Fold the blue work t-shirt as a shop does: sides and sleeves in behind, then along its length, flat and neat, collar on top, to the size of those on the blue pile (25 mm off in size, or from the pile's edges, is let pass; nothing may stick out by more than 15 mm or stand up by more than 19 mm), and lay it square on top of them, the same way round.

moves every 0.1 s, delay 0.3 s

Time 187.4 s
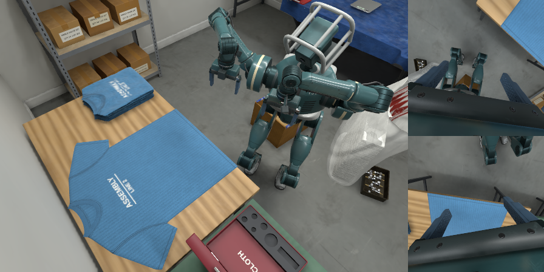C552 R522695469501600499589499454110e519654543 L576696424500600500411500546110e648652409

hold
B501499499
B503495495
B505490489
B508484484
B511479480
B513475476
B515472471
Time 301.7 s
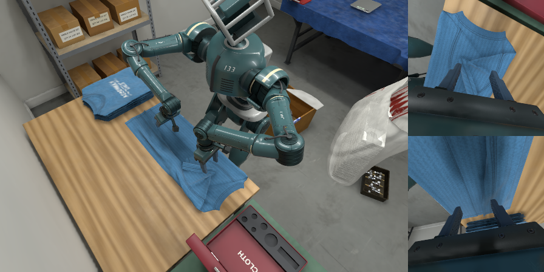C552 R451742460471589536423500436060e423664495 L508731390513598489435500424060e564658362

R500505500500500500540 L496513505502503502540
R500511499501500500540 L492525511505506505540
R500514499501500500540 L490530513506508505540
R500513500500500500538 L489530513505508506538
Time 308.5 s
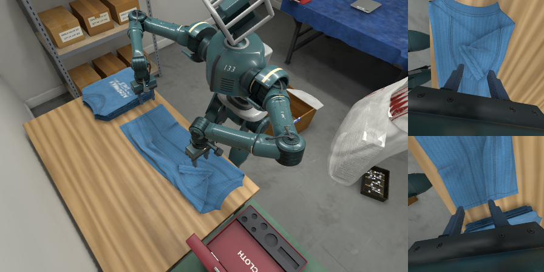C552 R431724480499600499415499447050e422661554 L498724392501600500424501436050e565658362

hold
R499501500 L499501500
hold
R499500500
hold
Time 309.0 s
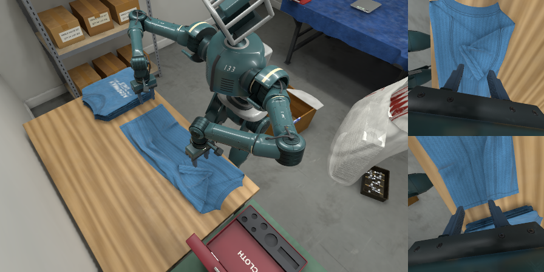C552 R431724480499600499415499447050e422661555 L498724392501600500424501435050e565658362

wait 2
B500500497
B500500489
B499499477
B497499464
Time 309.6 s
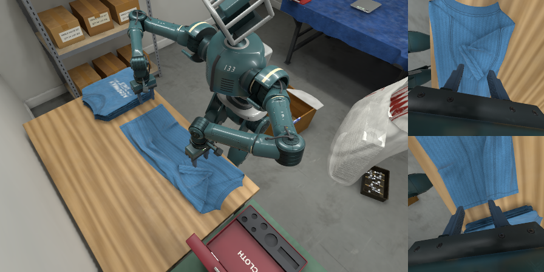C552 R431724480499600499415499447050e422661555 L497724392501600500424501435050e564658362

B496499453
B496499443
B495499435
B495498429
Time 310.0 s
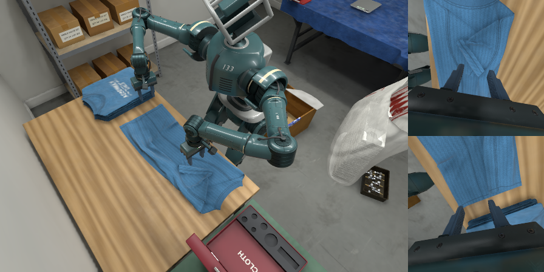C552 R430724487499600500412499453050e426661562 L491724395501600500420501440050e556658361

B495498425
B495498424
B494499424
B494499426
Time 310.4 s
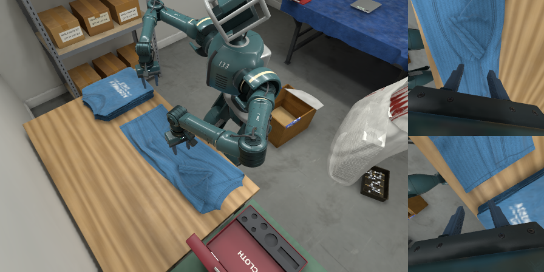C552 R433724510499600500404499470050e443661584 L476724408501600500410501457050e533658362

B495499430
B496498436
B496498444
B496499454
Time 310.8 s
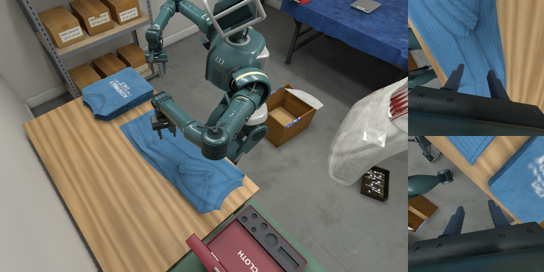C552 R442724536499600500400499493050e469662606 L460724427501600500402501478050e505658369

B497500465
R500500499 B499500477
B500500489
hold
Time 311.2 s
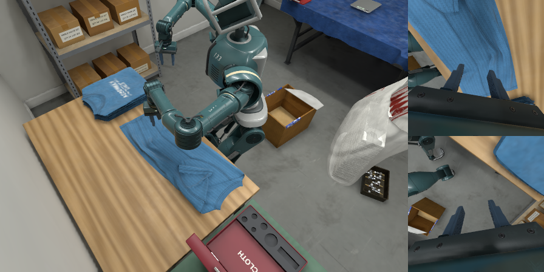C552 R452724554499600500401499510050e491662618 L451724443501600499400501496050e486658379

hold
R497499484500506500500 L487499505501507499500
R493499468500512500500 L473499511503514499500
R491500461500513500500 L468500512504517499500
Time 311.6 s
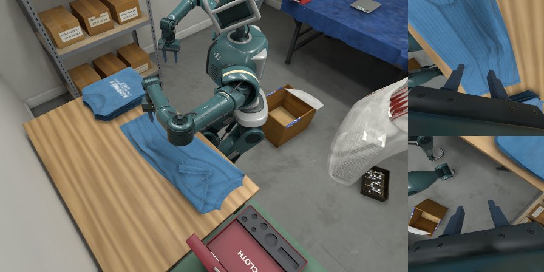C552 R455724557499600500401499515050e496662620 L449724447501600499400501500050e481658381

R491499462500513500500 L469499512503516499500
R492498462500514500500 L469498512503516499500
R492499462499514500500e472491468 L468499513503517499500
R492499462499514500500e475493469 L469500512504517499500
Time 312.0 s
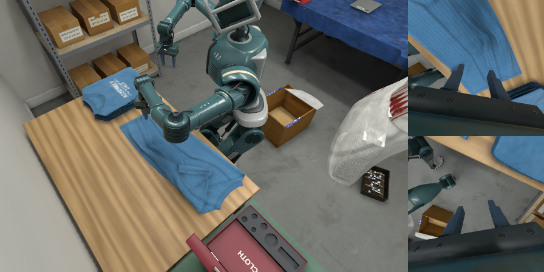C552 R452724546499600500404499528050e486660613 L440724451502600503401502516050e477659386

R492499462500514500500e476496467 L470499512504516499500
R492499462500513500500e478496466 L469498512503516499500
R491499462499513500500 L469499512503517499500
R491498462499514500500 L469499512503517499500
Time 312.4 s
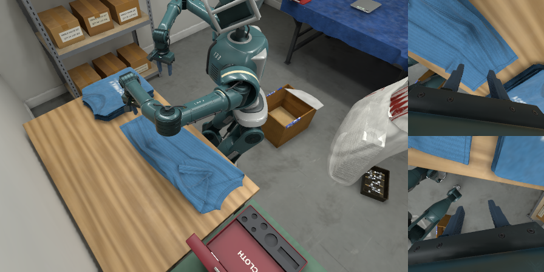C552 R448723530499600500412499547050e474657600 L427724456506600506408503540050e469661394

R492499462500514500500 L470500512503516499500
R492499462500513500500 L469500512504516499500
R493499464499512500500 L471499510504515499500
R496499478499508500500 L482499506502510500500
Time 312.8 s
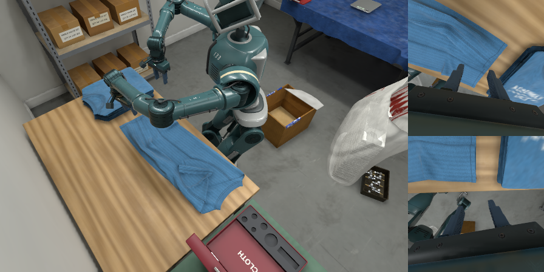C552 R444723513500600500423500564050e464656585 L413723461510599509421502562050e462663406

R498500493 L494500503
hold
hold
hold
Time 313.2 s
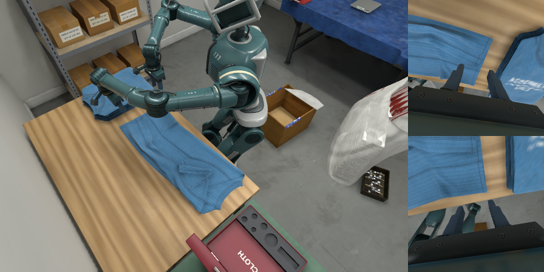C552 R441723499501600500435500576050e460656572 L402723466514598512435500576050e457666420

R500505500e500503500 L500505499e500502500
R500513500e500511499 L500513500e500511500
R500521500e500519499 L500521500e500519500
R500525500e500523500 L500525500e500523500
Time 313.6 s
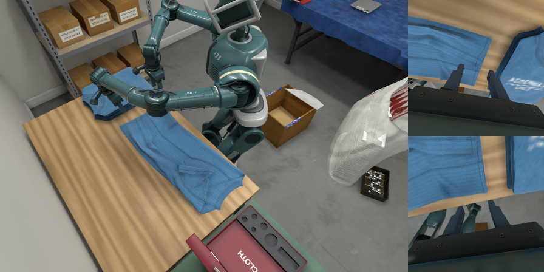C552 R441723499500600500436500577050e460656572 L402723466513598511436500577050e457666420

R500526500e500525500 L500526500e500525500
R500524500e500524500 L500524500e500524500
R500521500e500522500 L500521500e500522500
R500514500e501517500 L500514500e500517500
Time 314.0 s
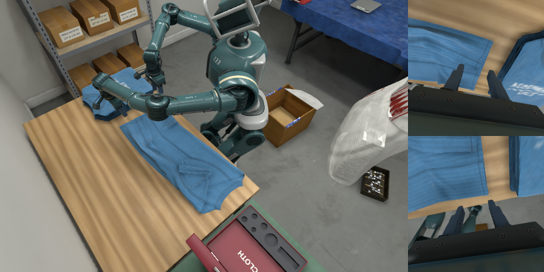C552 R441731499500600500436500576050e460663571 L402731466513598511436500577050e457673420

Re501508501
hold
hold
hold
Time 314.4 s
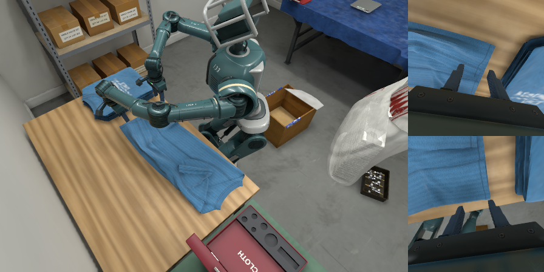C552 R441740499500600500435500576050e460672571 L402740466513598511436500577050e457682420

hold
R499514502500501500500 L497514501
R499528504 L495528503500501500500
R498534504500501500500 L494535504
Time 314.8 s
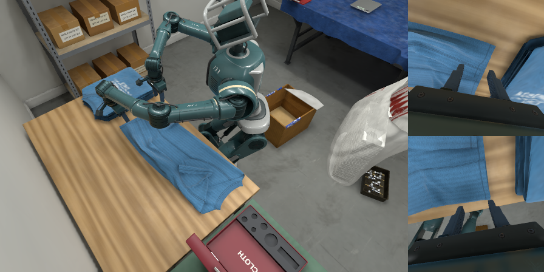C552 R441740499500600500436500576050e460673572 L402740466513598511436500577050e457682420

R498532504501501500500 L495533504500501500500
R499532502500501500500 L498533502
R499531501 L499531500
R500519500 L500520499
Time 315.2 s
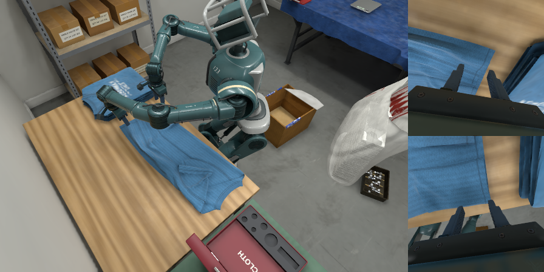C552 R441750500500600500436500577050e459677572 L400749467514598511436500577050e457688423

R500506500 L500506500
hold
R500500500
hold
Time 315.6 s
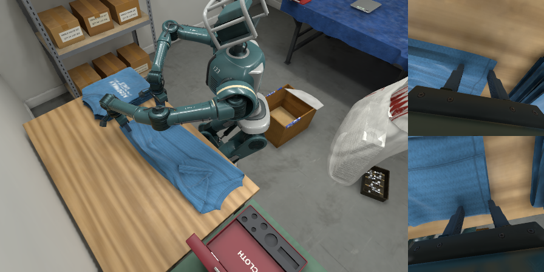C552 R441761501501600500437500578050e458684571 L399761467514598511437500578050e456694425

L500500500
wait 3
L500501500
R500502500 L500503500
R500503500 L500504500
R500504500 L500504500
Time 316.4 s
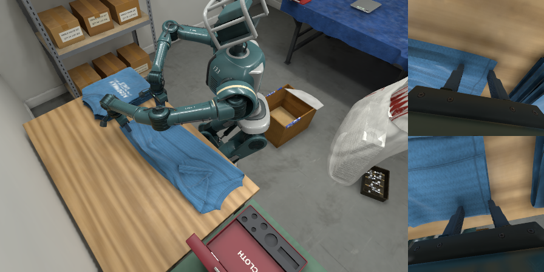C552 R441761501500600500437500578050e458684571 L399761467513598511437500578050e456694425

R500504499 L500504500
R500504499 L500504500
R500504500 L500504500
R500504500 L500505500
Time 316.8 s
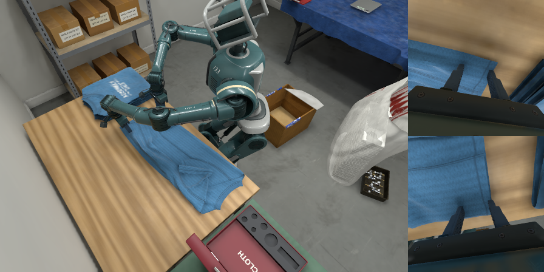C552 R441762501500600500437500578050e458684571 L399763467514598511437500578050e456695426

R500504500
L500504500
R500503500500500500497
R500504500500500500509
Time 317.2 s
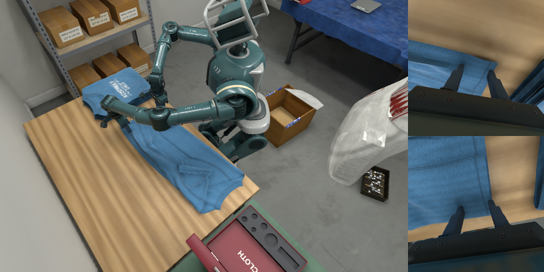C552 R441764501500600500437500578050e458685571 L399763467513598511437500578050e456695426

hold
hold
R500503500
hold
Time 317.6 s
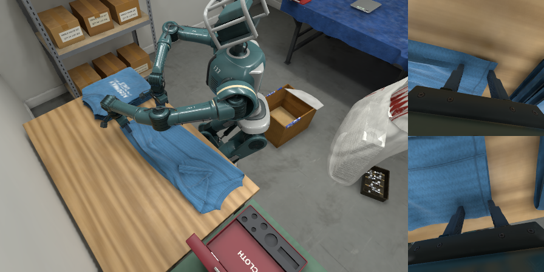C552 R441764501499600500437499578049e458685571 L399763467513598511437500578050e456695426

hold
R500504500500500499497 L500505500500500500496
hold
L500504500
R500503500500500500497
hold
R500504500
R500504500500500499497 L500504500500500500496
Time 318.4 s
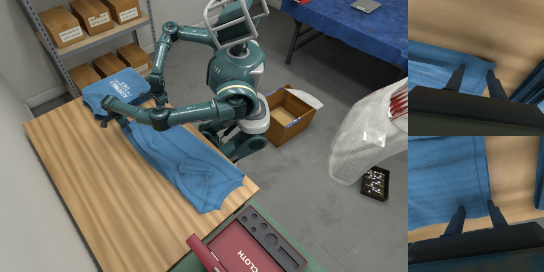C552 R441764501500600500437500578044e458685570 L399763467513599511437500577046e456695426

hold
L500505500
hold
R501504500500500500496 L500504500500500499495
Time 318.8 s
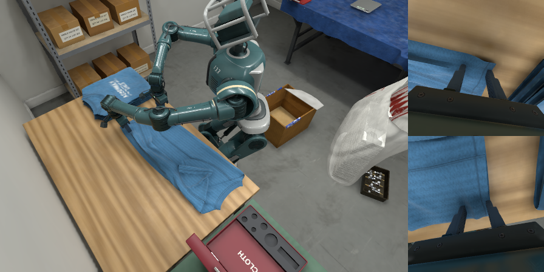C552 R441764501500600500437500578041e458685570 L399763468513599511437500577042e456695426

hold
hold
L500505500
R500504500500500499496 L500505500500500500496
hold
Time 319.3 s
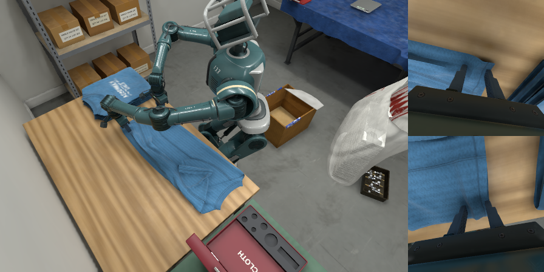C552 R441764501499600500437499578038e458685570 L399763468513598511437500577038e456695426

hold
L500504500
R500504500500500500496 L500504500500501500496
hold
R501504501500500499497 L500505500500500500497
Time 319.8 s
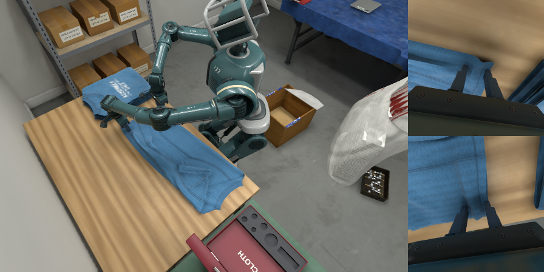C552 R441764501500600500437500578034e458685570 L399763468513599511437500577034e456695426

hold
R500504500500500499497 L500505500500500499497
hold
hold
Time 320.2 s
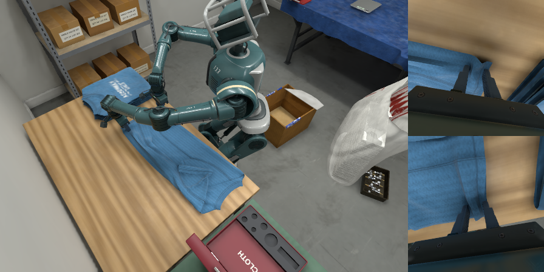C552 R441764501500600500437499578028e458685570 L399763467513599511437500578029e456695426

L501504500
R501504500500500500496 L501505500500500500496
hold
hold
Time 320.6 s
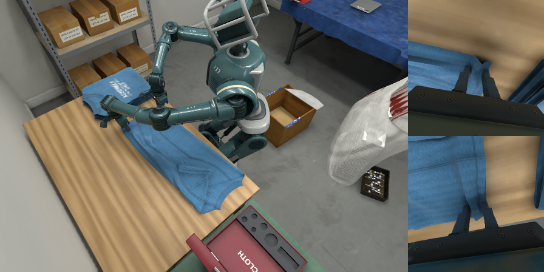C552 R441764501500600500437500578026e458685570 L399763467513598511437500578026e456695426

L500504500
R500504501500500499496 L500504500500500500495
L500505500
R500504500500500499497
hold
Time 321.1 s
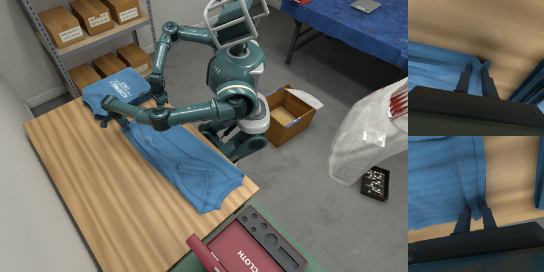C552 R441764501499600500437499578022e458685570 L399763467513599511437500578023e456695426

R501504500500500500497 L500505500500500499496
hold
hold
hold
